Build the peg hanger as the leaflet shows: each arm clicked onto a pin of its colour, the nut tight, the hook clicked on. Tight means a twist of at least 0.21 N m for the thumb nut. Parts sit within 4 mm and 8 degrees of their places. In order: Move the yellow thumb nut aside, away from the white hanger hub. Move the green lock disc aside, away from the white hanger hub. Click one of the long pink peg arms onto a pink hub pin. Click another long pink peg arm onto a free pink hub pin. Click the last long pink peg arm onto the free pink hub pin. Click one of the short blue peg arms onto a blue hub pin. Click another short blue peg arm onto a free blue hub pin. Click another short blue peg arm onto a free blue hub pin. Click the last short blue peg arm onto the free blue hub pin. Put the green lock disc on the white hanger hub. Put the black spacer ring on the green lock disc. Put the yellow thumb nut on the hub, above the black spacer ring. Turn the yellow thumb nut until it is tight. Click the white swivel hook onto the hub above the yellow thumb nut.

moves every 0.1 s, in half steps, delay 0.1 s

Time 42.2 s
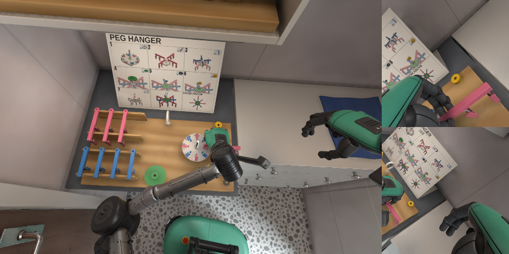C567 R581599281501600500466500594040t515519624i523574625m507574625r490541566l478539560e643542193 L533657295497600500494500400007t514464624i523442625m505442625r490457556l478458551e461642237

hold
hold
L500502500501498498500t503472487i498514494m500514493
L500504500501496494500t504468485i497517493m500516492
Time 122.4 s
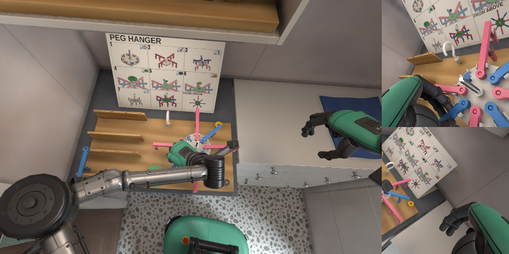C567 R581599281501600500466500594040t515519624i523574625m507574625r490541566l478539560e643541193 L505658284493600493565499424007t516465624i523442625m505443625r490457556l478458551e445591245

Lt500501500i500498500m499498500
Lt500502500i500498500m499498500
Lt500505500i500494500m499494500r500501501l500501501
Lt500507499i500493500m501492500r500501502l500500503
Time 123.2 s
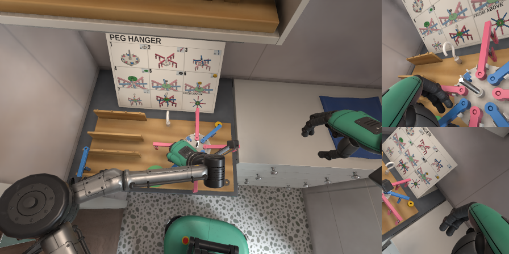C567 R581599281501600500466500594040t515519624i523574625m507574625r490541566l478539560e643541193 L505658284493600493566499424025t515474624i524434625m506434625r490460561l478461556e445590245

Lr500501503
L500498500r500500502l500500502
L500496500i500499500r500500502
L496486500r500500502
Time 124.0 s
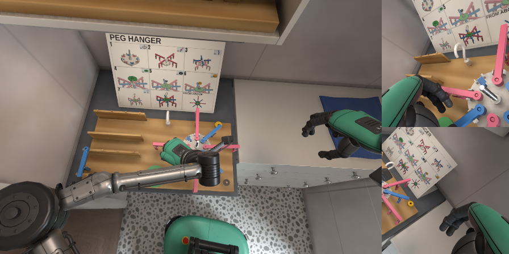C567 R581599281501600500466500594040t515519624i523574625m507574625r490541566l478539560e643540193 L495652284495600494573500432025t515474624i524433625m506434625r490460566l478461560e438589238

L382484495503468499500
L383484498503468499500
L383486498503466499500
L383492498503468499500
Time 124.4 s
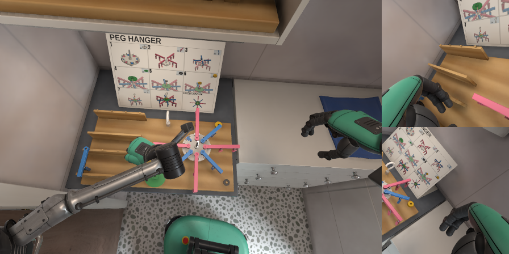C567 R581599281501600500466500594040t515519624i523574625m507574625r490541566l478539560e643541193 L470649284498600495587499451025t515474624i524433625m506434625r490460566l478461560e426593221

L383496498502468501500
L382500497504468502500
L382504497504468502500
L384508496504468502500
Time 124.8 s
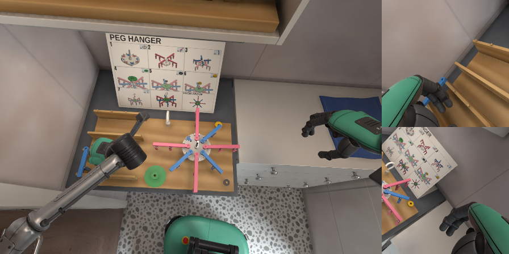C567 R581599281501600500466500594040t515519624i523574625m507574625r490541566l478539560e643541193 L444649283500600497596499473025t515474624i524433625m506434625r490460566l478461560e420597207

L388510498504470502500
L401514497504472502500
L421516497504476502500
L453518497502486501500
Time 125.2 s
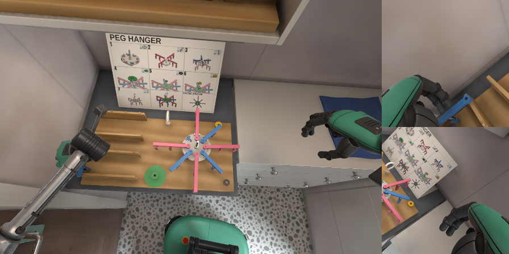C567 R581599281501600500466500594040t515519624i523574625m507574625r490541566l478539560e643541193 L423652283500600499600500494025t515474624i524433625m506434625r490460566l478461560e419598201

L483518499502494501500
L498512499
L502504501
hold
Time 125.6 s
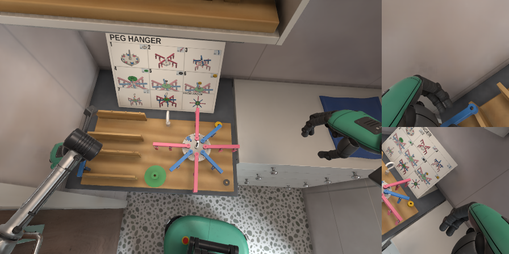C567 R581599281501600500466500594040t515519624i523574625m507574625r490541566l478539560e643541193 L421655283500600500600500497025t515474624i524433625m506434625r490460566l478461560e419598201

hold
hold
hold
L502500501
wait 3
L503514499
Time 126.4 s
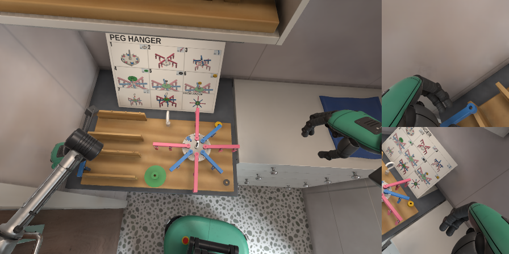C567 R581599281501600500466500594040t515519624i523574625m507574625r490541566l478539560e643541193 L421655283500600500600500497025t515474624i524433625m506434625r490460566l478461560e419598201

L503528499
L500532500500498500500
L498526499
L500514500500500500500
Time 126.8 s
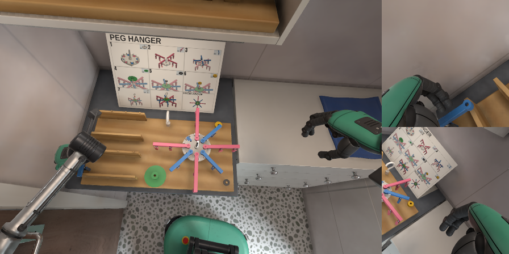C567 R581599281501600500466500594040t515519624i523574625m507574625r490541566l478539560e643541193 L421660283500600500600500497025t515474624i524433625m506434625r490460566l478461560e419598202

hold
hold
hold
Lt500495500i500504500m500504500
hold
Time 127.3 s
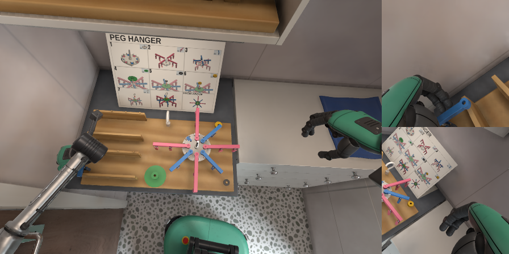C567 R581599281501600500466500594040t515519624i523574625m507574625r490541566l478539560e643541193 L421662283500600500600500497024t515473624i524434625m506434625r490460566l478461560e419598202

Lt500495500i500504500m500504500
Lt500495500i500504500m500504500
Lt500496500i500504500m500504500
Lt500495500i500504500m500504500
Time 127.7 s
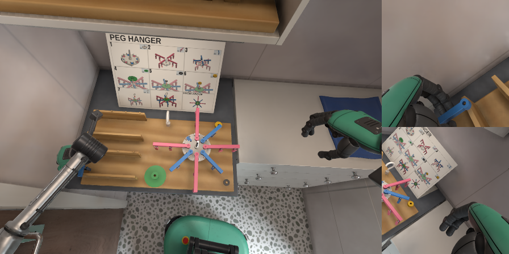C567 R581599281501600500466500594040t515519624i523574625m507574625r490541566l478539560e643541193 L421662283500600500600500497012t515466625i524439625m506440625r490460566l478461560e419598202

Lt500496500i500504500m500504500
Lt500497499i500501500m500501500
Lt501489496i499504498m500504498r500500498l501500498
Lt502481493i498508497m499508496r500500497
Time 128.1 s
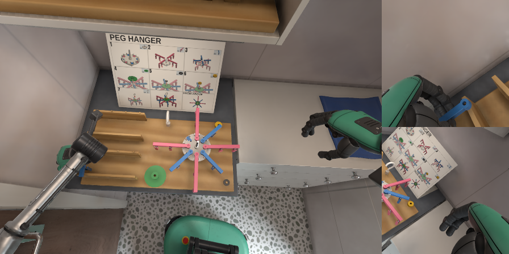C567 R581599281501600500466500594040t515519624i523574625m507574625r490541566l478539560e643541193 L421662283500600500600500497009t515465624i524440625m506441625r490460565l478461559e419598202

Lt502479492i498510496m499509495l501499497
Li498511496m499510495r500500497
Lr500500497l501500498
Ll500500498
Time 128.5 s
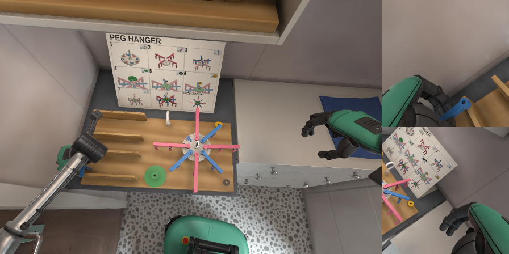C567 R581599281501600500466500594040t515519624i523574625m507574625r490541566l478539560e643541193 L421662283500600500600500497007t515463624i523441625m506442625r490460562l479460556e419598202

Lr500500497l500500498
hold
L500498500r500499497l500499498
L500496500
L502488501
